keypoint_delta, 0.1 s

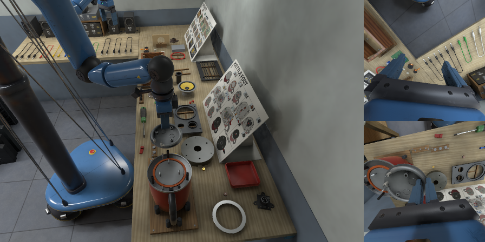R -60 577 570, 0 100 1, -12 -1 99, 12. L -447 552 1437, 0 100 0, -79 0 61, 94. Base. Camera 841, 0 70 71, 100 0 0

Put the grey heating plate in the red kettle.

R494500446505500513495500485 L500500500 B500500500
